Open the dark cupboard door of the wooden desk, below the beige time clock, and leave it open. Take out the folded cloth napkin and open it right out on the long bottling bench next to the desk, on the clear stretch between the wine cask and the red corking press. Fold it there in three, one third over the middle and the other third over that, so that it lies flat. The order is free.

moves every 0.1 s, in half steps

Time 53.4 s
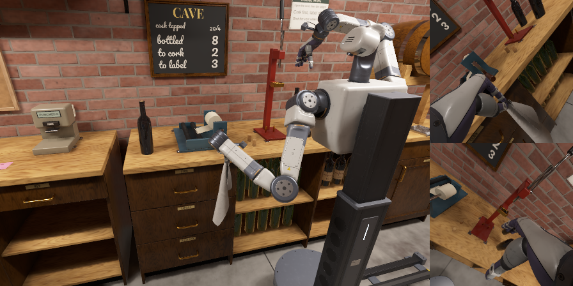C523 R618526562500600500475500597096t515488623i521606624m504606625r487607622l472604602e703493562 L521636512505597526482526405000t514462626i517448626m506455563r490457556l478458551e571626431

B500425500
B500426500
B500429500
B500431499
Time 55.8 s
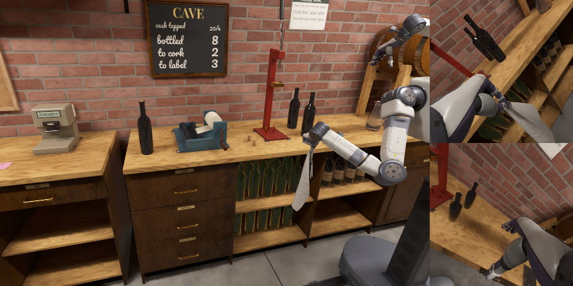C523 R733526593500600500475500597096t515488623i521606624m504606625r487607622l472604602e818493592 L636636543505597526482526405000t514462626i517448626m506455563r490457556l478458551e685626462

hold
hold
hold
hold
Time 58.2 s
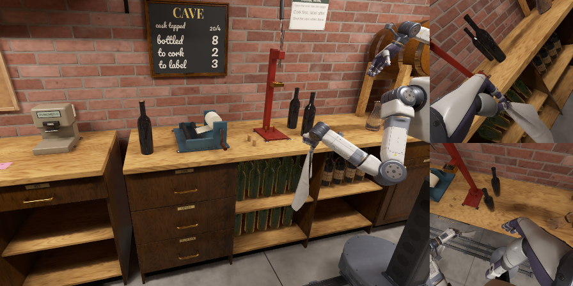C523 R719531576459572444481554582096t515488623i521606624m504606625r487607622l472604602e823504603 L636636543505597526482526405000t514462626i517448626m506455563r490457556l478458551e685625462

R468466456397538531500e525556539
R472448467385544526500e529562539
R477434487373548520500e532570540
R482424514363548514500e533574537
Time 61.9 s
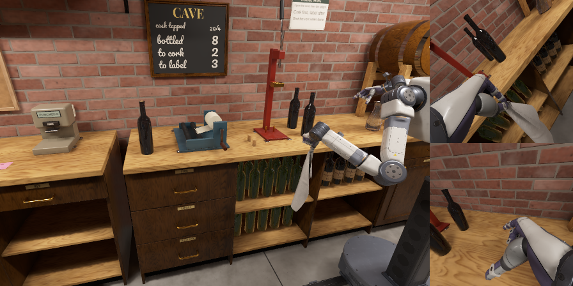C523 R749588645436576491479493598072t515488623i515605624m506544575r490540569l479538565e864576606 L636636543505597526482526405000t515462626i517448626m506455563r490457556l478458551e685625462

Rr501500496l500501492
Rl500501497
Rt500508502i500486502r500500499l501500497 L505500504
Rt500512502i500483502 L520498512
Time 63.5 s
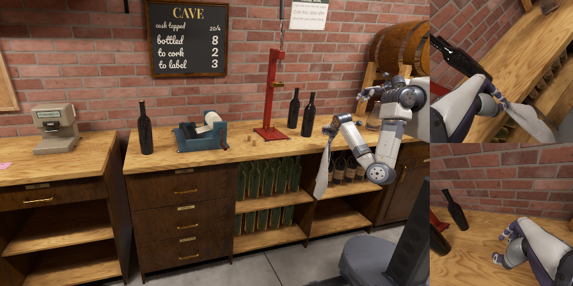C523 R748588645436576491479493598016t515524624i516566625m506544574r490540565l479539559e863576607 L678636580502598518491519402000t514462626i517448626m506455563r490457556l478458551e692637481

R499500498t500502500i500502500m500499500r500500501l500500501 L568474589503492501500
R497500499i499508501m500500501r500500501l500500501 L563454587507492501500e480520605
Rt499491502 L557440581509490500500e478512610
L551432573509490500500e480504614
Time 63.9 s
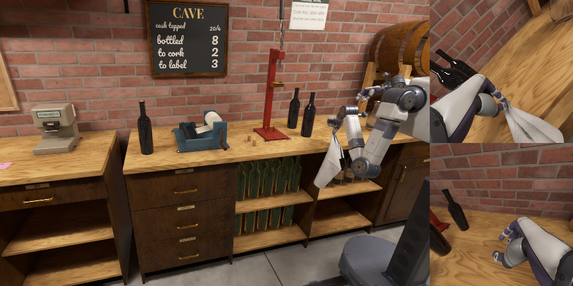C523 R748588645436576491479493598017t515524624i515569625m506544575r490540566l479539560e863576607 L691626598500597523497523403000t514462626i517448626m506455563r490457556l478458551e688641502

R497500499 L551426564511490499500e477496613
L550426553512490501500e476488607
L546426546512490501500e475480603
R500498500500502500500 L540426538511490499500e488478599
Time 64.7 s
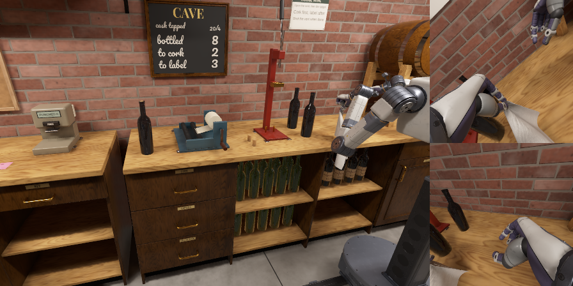C523 R747588644436576492480493598018t515524624i515569625m506544575r490540566l479539560e862576607 L705595618495593538511538408000t514462626i517449626m506455563r490457556l478458551e680631545

R498500501 L498424562512488501500e480440587
L497424560510488502500e476436580
R499498498 L495424561511490503500e484434574
R499500498 L495426559513490503500e491436565
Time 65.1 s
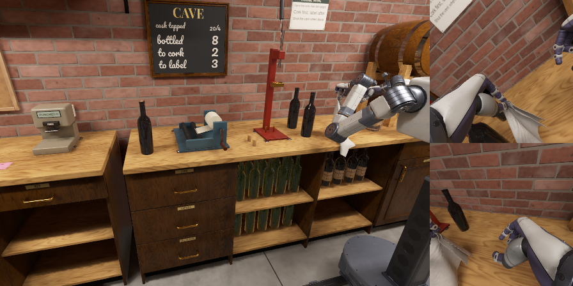C523 R747588644436576492480493598018t515524624i515569625m506544575r490540566l479539560e862576607 L704580631490589544518545412000t514462626i517449626m506455563r490457556l478458551e676618562

L495428556512490501500e484434556
R498500501 L497442547510492502500e486442543
L496460531507494501500e494462528
L498480514e503486514
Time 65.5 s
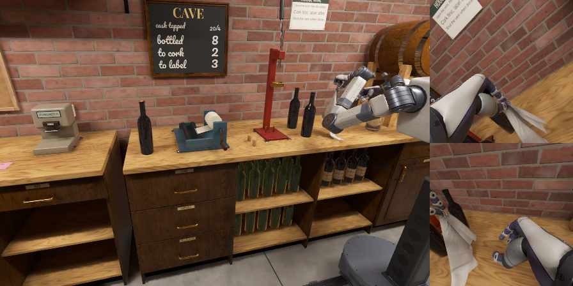C523 R747588644436576492480493598018t515524624i515569625m506544575r490540566l479539560e862576608 L703569640487587548522550416000t514462626i517449626m506455563r490457556l478458551e674607572

L500492504
hold
hold
hold
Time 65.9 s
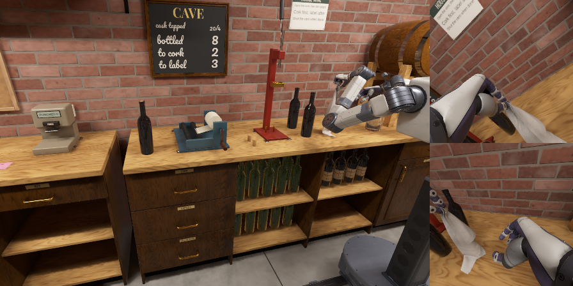C523 R747588644436576492480493598018t515524624i515569625m506544575r490540566l479539560e862576608 L703568640487587548522550416000t514462626i517449626m506455563r490457556l478458551e674607572

hold
hold
hold
hold
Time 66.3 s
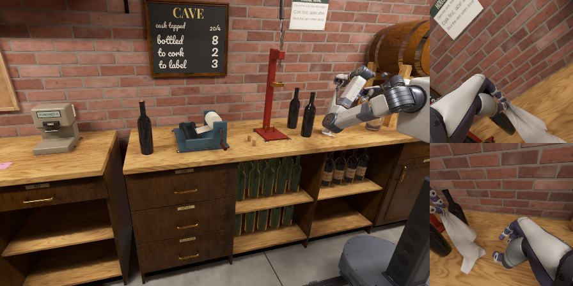C523 R747588644436576492480493598018t515524624i515569625m506544575r490540566l479539560e862576608 L703568640487587548522550416000t514462626i517449626m506455563r490457556l478458551e674607572

hold
hold
hold
hold
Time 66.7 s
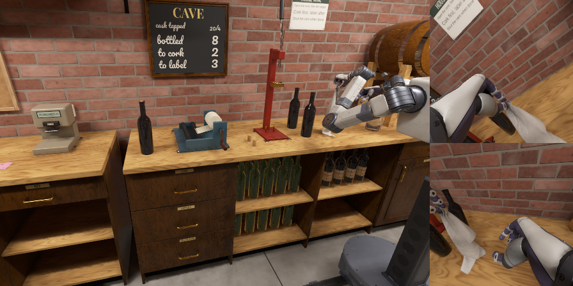C523 R747588644436576492480493598018t515524624i515569625m506544575r490540566l479539560e862576608 L703568640487587548522550416000t514462626i517449626m506455563r490457556l478458551e674607572

hold
hold
hold
hold
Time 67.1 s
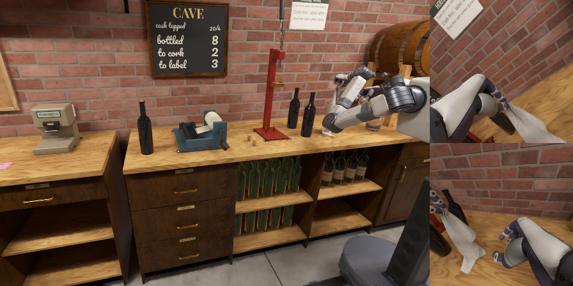C523 R747588644436576492480493598018t515524624i515569625m506544575r490540566l479539560e862576608 L703568640487587548522550416000t514462626i517449626m506455563r490457556l478458551e674607572

hold
hold
hold
hold
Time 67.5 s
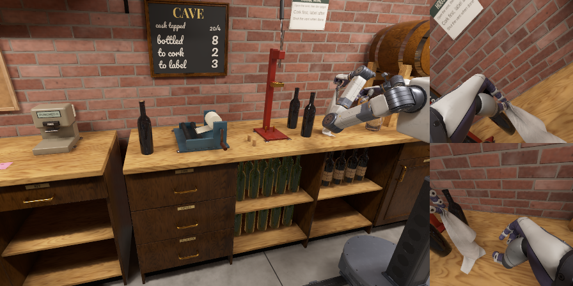C523 R747588644436576492480493598018t515524624i515569625m506544575r490540566l479539560e862576608 L703568640487587548522550416000t514462626i517449626m506455563r490457556l478458551e674607572

hold
hold
hold
hold
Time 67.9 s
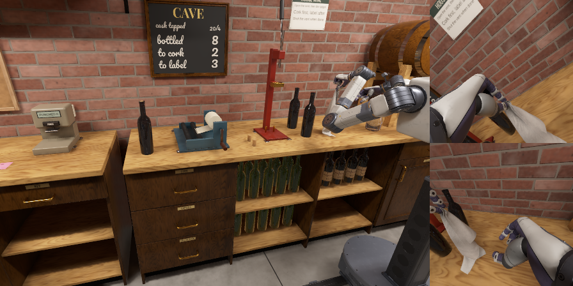C523 R747588644436576492480493598018t515524624i515569625m506544575r490540566l479539560e862576608 L703568640487587548522550416000t514462626i517449626m506455563r490457556l478458551e674607572

hold
hold
hold
hold
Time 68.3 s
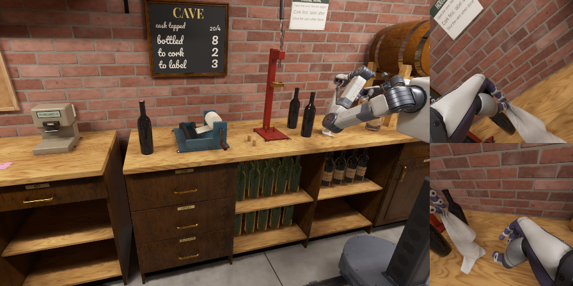C523 R747588644436576492480493598018t515524624i515569625m506544575r490540566l479539560e862576608 L703568640487587548522550416000t514462626i517449626m506455563r490457556l478458551e674607572

hold
hold
hold
hold
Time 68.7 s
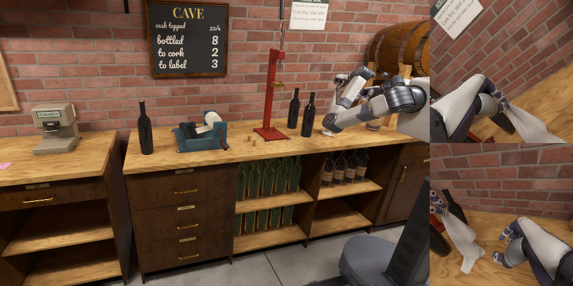C523 R747588644436576492480493598018t515524624i515569625m506544575r490540566l479539560e862576608 L703568640487587548522550416000t514462626i517449626m506455563r490457556l478458551e674607572

hold
hold
hold
R495506498502506504500t500502500i500499500
R488510495500512509500t501512498i501491498m500500498r500500499l500500499
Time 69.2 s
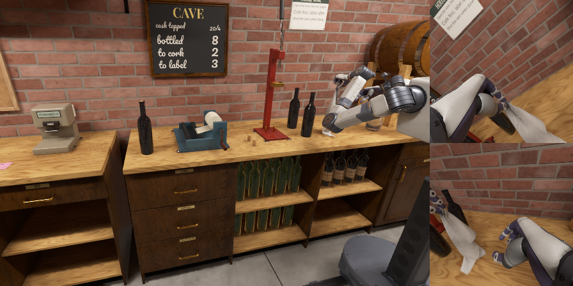C523 R746589644435576493482493598018t515524624i515569625m506544575r490540566l479539560e861577608 L703568640487587548522550416000t514462626i517449626m506455563r490457556l478458551e674607572

R481518490501518515500t500504500i500497500m500500499r499500500l500501500
R477522490501524520500t501513496i501489497m500500499r500500499l500500499
R473524487500526522500t499497501i499502501m500500501r500500501l500500501
R471524488500528522500t501509498i501492498m500500499r500500499l500500499 L500500500500498500500
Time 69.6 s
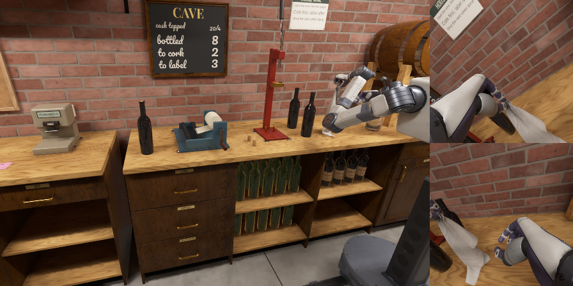C523 R742592643427568503495491600003t516534622i516561623m506544573r490540566l479539559e858585607 L703568640487587548522550416000t514462626i517449626m506455563r490457556l478458551e674607572

R471526488500528522500t499494502i499506502m500500501r500500501l501500500 L502500499500494500500e497492504
R471526488501528524500t500495501i499504501 L503500501500486500500e493484508
R471524488503528523500l500500501 L504500503500478500500e494474514
R470526486502528521500 L506500503500472500500
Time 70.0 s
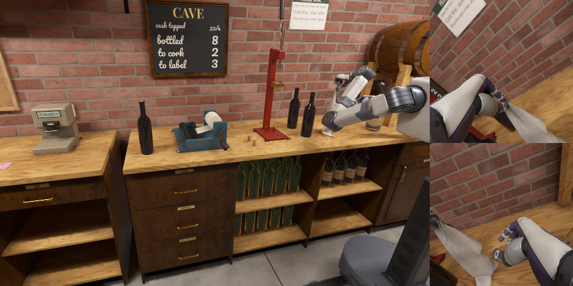C523 R735597641418554520519492598010t515529624i515565625m507544574r490540566l479539559e849599605 L704568640483587547530550419000t514462626i517449626m506455563r490457556l478458551e673604574

R469524489500526522500 L508498503501470502500
R469526489501528524500 L508498503501470502500e579516522
R472524490503528523500 L506500503500470500500e614538515
R473524487502526521500 L508504503497468499500e618536511
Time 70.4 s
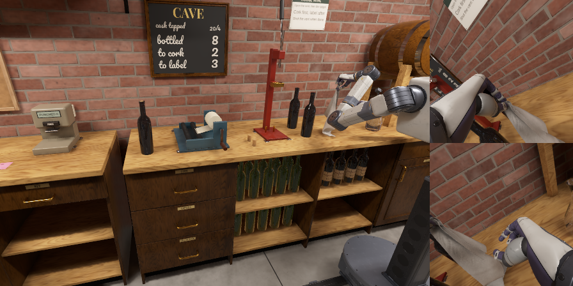C523 R729601639416540537538495592012t515528624i515565625m507544574r490540567l478539560e837612601 L705568641474586543546550427000t514462625i517449626m506455563r490457556l478458551e687606578

R477520490500522518500 L508502503498468501500e598520508
R482514491500516513500 L507502501501468502500e581510505
R489508497 L505500502501468502500e572504504
R496502500501504502500 L506500503500470500500e564498503
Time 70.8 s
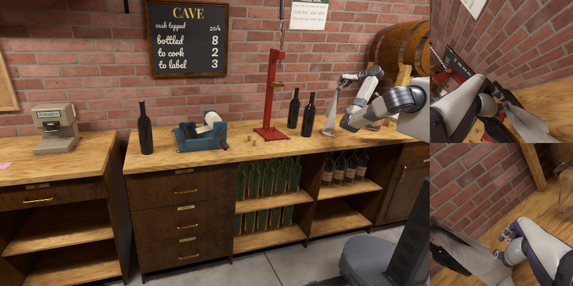C523 R725604638417531547549499587012t515528624i515565625m507544574r490540567l478539560e829619597 L706568641464587535562550439000t514462625i517449626m506455563r490457556l478458551e705608579

R501500502 L506500503500474500500e550496501
R502500499500500500500 L505500502501482502500
L501500502499490503500e516498501
hold
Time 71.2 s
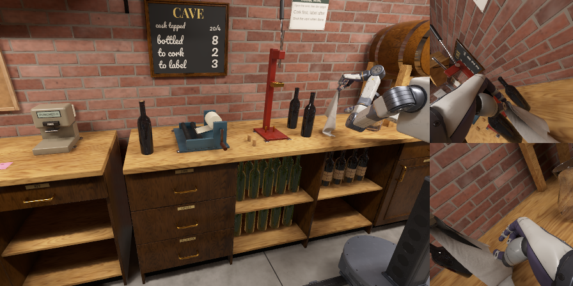C523 R725604638418531548550499587012t515528624i515565625m507544574r490540567l478539560e829619596 L707568641459586530569551448000t514462625i517449626m506455563r490457556l478458551e712607579

hold
hold
hold
hold
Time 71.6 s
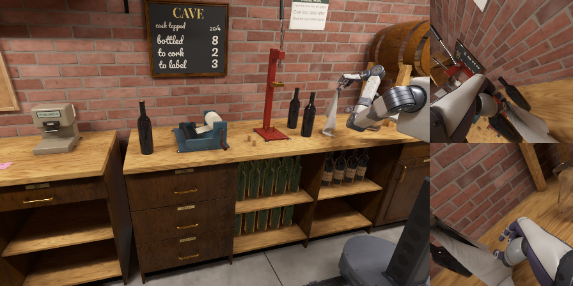C523 R725604638418531548550499587012t515528624i515565625m507544574r490540567l478539560e829619597 L706568641459586530569551448000t514462625i517449626m506455563r490457556l478458551e713607579

hold
hold
hold
hold
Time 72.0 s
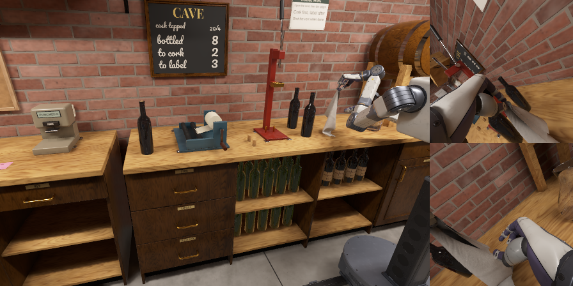C523 R725604638418531548550499587012t515528624i515565625m507544574r490540567l478539560e829619597 L706568641459586530569551448000t514462625i517449626m506455563r490457556l478458551e713607579

hold
hold
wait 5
R494502505
R487506514
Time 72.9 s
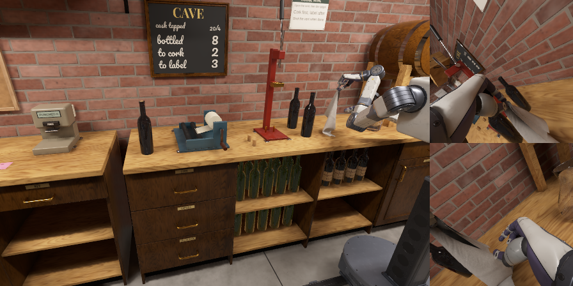C523 R725604638418531548550499587012t515528624i515565625m507544574r490540567l478539560e829619597 L706568641459586530569551448000t514462625i517449626m506455563r490457556l478458551e713607579

R480508522e487494509
R475508526
R473510530
R472510528
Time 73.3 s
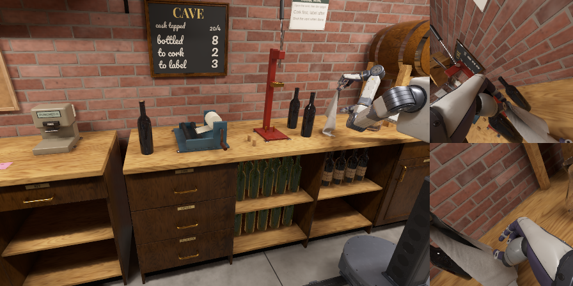C523 R720606644418531548550499587012t515528624i515565625m507544574r490540567l478539560e825618598 L706568641459586530569551448000t514462625i517449626m506455563r490457556l478458551e713607579

R473508523
R475506517
R479504511
R480502510e484494508
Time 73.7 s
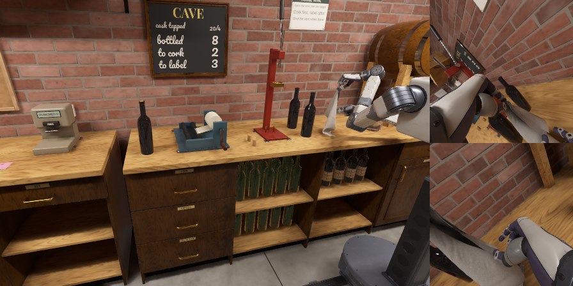C523 R715608647418531548550499587012t515528624i515565625m507544574r490540567l478539560e820618599 L706568641459586530569551448000t514462625i517449626m506455563r490457556l478458551e713607579

R483498511
R487498514
R491498514
R495498512
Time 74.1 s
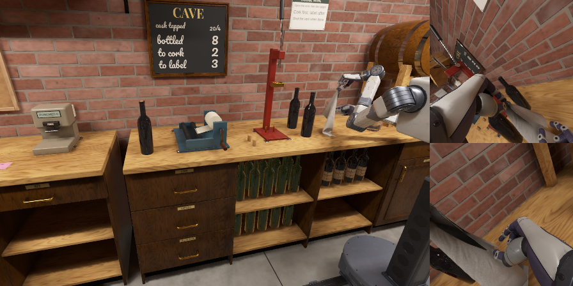C523 R712607650418531547550499587012t515528624i515565625m507544574r490540567l478539560e818617600 L706568641459586530569550448000t514462625i517449626m506455563r490457556l478458551e713607579

hold
hold
hold
hold
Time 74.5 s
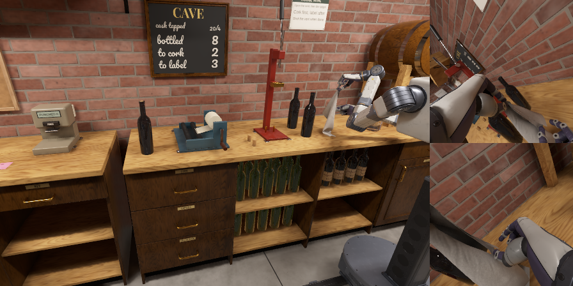C523 R712607651418531548550499587012t515528624i515565625m507544574r490540567l478539560e817617600 L706568641459586530569551448000t514462625i517449626m506455563r490457556l478458551e713607579

hold
hold
R497500504505498497500
R493498508512496494500
R489496514520492490500
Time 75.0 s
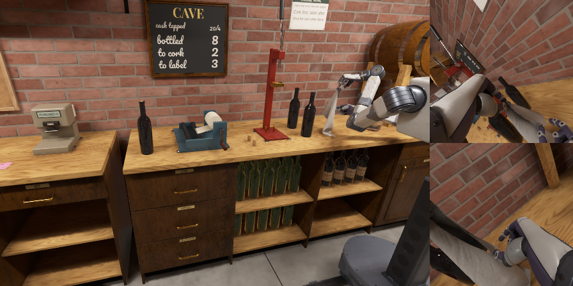C523 R711607651418531548549495587012t515528624i515565625m507544574r490540567l478539560e817616601 L706568641459586530569551448000t514462625i517449626m506455563r490457556l478458551e713607579

R489498517524490485500
R490498516522492486500
R492498511516494492500e504486512
R496498505509496495500
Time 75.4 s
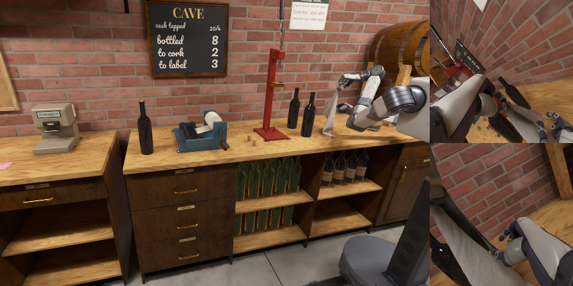C523 R709606655418531547542478588012t515528624i515565625m507544574r490540567l478539560e818613603 L706568641459586530569551448000t514462625i517449626m506455563r490457556l478458551e713607579

hold
hold
hold
hold
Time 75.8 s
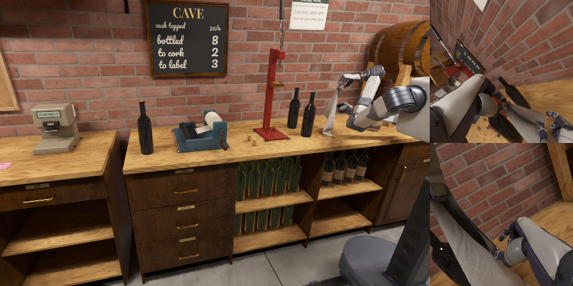C523 R709606655418531547541476588012t515528624i515565625m507544574r490540567l478539560e819613604 L706568641459586530569551448000t514462625i517449626m506455563r490457556l478458551e713607579

hold
hold
Rt500501500
R497500499t500505500i500496500
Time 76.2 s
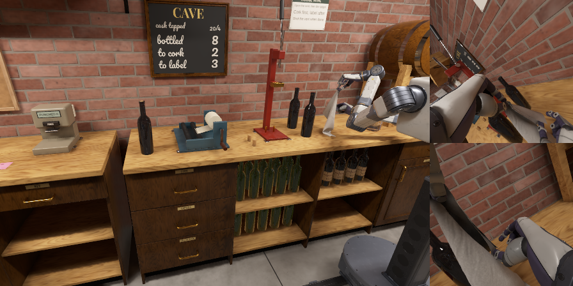C523 R709606655418531547541477588011t515529624i515565625m507544574r490540567l478539560e819613604 L706568641459586530569550448000t514462625i517449626m506455563r490457556l478458551e713607579

hold
R495502498t500504500
R495502498t500504500i501496500
R495502498i501496500
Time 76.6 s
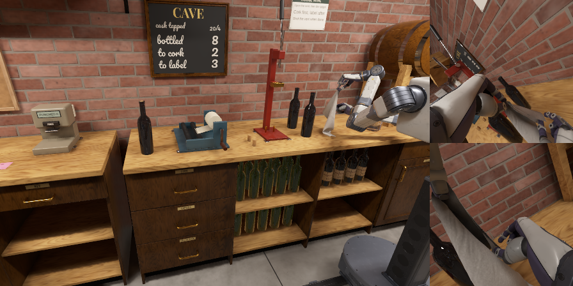C523 R708607654418531547541477588003t515534624i516560625m507544574r490540567l478539560e818613603 L706568641459586530569551448000t514462625i517449626m506455563r490457556l478458551e713607579

R496500497t499504500i500496500
R496502497t500504500i500496500
R496502497t500504500i500496500
Rt500504500i500496500
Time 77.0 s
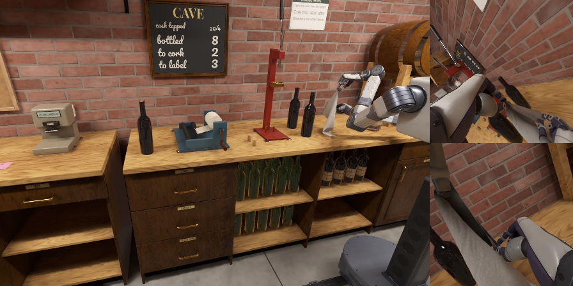C523 R707607654418531547541477588000t515539624i516555625m506544574r490540567l478539560e817613603 L706568641459586530569551448000t514462625i517449626m506455563r490457556l478458551e713607579

R498500501t500504500i501496500
Rt500504500i501496500
Rt500505500i501495499
Rt500506500i501494499
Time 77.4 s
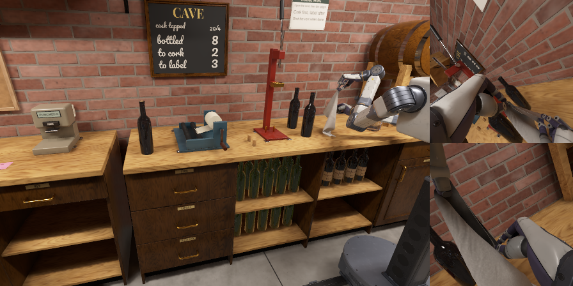C523 R707607654418531547541477588000t515541625i517554626m506544574r490540567l478539560e817613603 L706568641459586530569551448000t514462625i517449626m506455563r490457556l478458551e713607579

Rt500507499i501493498
Rt500504498i500495498r500500499
Rt500511496i501488496m500500498r500500498l501500499
Rt501515495i502484494m500500497r500500497l501500497
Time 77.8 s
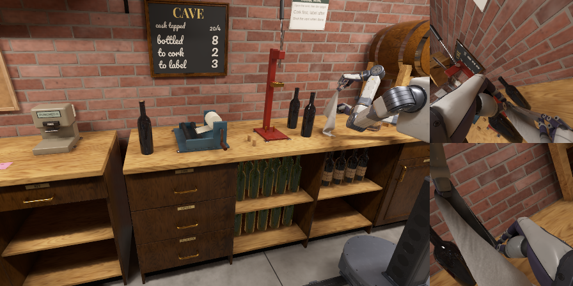C523 R707607654418531547541477588000t515541625i516554626m506544573r490540565l479539559e817613603 L706568641459586530569550448000t514462625i517449626m506455563r490457556l478458551e713607579

Rt502517495i503483494m500500497r500500497
Rm500500497r500500497l501500497
Rm500500497r500500497l501500497
Rm500500497r500500497
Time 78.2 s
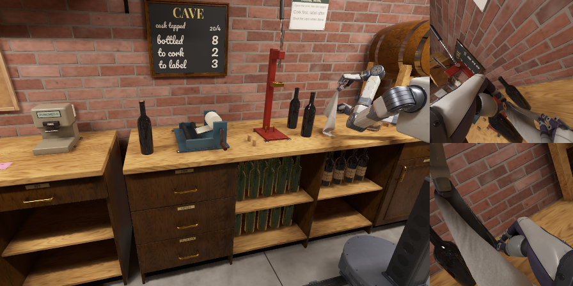C523 R707607654418531547541477588000t515542626i516554626m507544569r490540561l479539555e817613603 L706568641459586530569550448000t514462625i517449626m506455563r490457556l478458551e713607579

Rm500500497r500500497l500500498
Rm500500497r500500497l500500498
R502500499m500500497l500500498 L501500497
R507500496497496504500m500500497r500501498l500501498 L498506492499506498500
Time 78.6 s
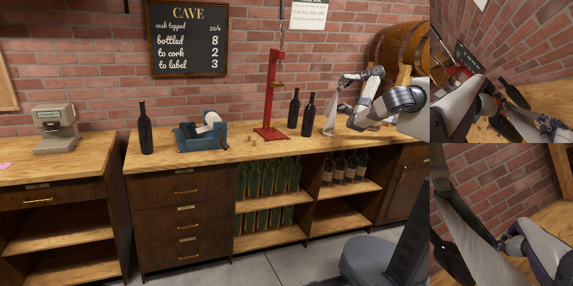C523 R707607654417531547541477588000t515542626i516554626m507544566r491540558l479539553e817613603 L706568641459586530569550448000t514462625i517449626m506455563r490457556l478458551e713607579

R516502492495492507500m500500497 L495512482497512495500
R525504487490486512500m500501498l500501499 L492520472495518494500
R532506483488482515500r499501499l500501499 L492526463494522492500
R536504482486480516500m500501499e569494494 L491530460494526492500
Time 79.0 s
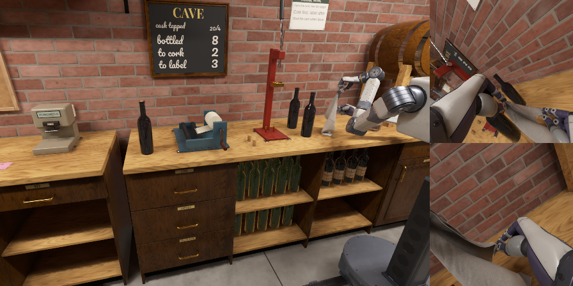C523 R712608651411526536534487593000t515542626i516554626m507545563r490541557l478541551e825614602 L705573635468589532563545437000t514462625i517449626m506455563r490457556l478458551e711613576

R537504481486478516500r499501499l500501499 L492532459494526492500
R539506475487476514500r500502499 L491536457492524493500
R542508472488476508500e570496482 L490540455492520493500
R541506465492476497500e568490483 L492540454493518495500
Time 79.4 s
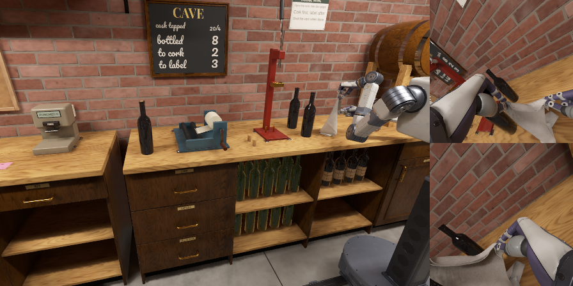C523 R720609645404522519519497598000t515542626i516554626m507545563r490543556l478542551e840613599 L704581626478592532554539425000t514462625i517449626m506455563r490457556l478458551e709620568

R538506460494476489500e564474494 L495542455495514496500
R537506458499476485500e561456505 L496542457496510497500
R534506458502478481500 L494542458496510497500
R533506458501478479500 L495540460497510499500e479534450
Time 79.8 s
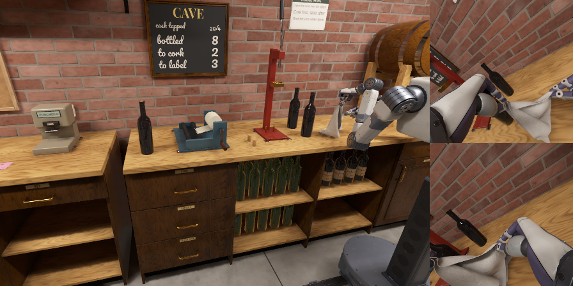C523 R728610635406533503503497600000t515542626i516554626m507545562r490543556l478542551e852605599 L703589617482593531548536420000t514462625i517449626m506455563r490457556l478458551e707628558

R529506460501480479500 L496540462497508499500e470530450
R524506467500482482500 L497534468497506499500e470522459
R517504476502486486500 L496524475496506497500e475516470
R510502488 L500512487
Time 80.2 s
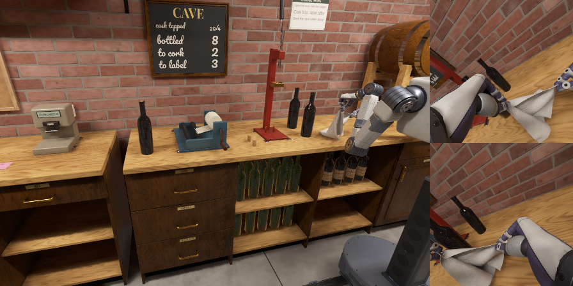C523 R732612629410543493491497600000t515542626i516554626m507545562r490543556l478542551e859596601 L702596611484594531544534417000t514462625i517449626m506455563r490457556l478458551e702633550

hold
hold
hold
hold
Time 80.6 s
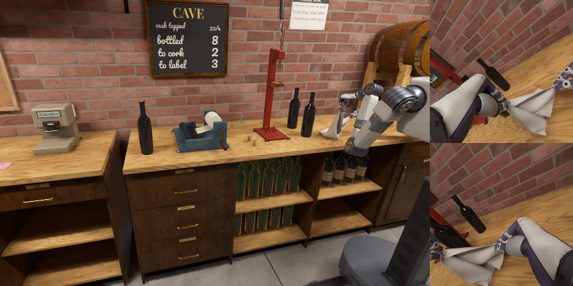C523 R732612629410544493491497600000t515542626i516554626m507545562r490543556l478542551e860595601 L702596611485594530544534417000t514462625i517449626m506455563r490457556l478458551e701634549

hold
hold
hold
hold
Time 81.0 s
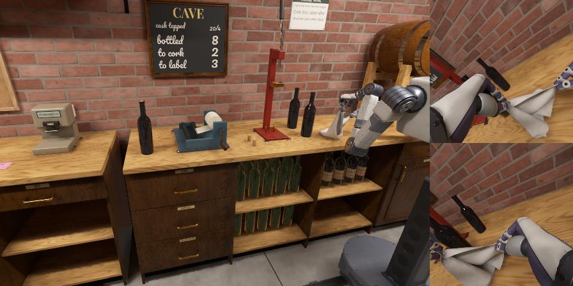C523 R732612629410544493491497600000t515542626i516554626m507545562r490543556l478542551e860595601 L702596611485594530544534417000t514462625i517449626m506455563r490457556l478458551e701634549

hold
hold
hold
hold
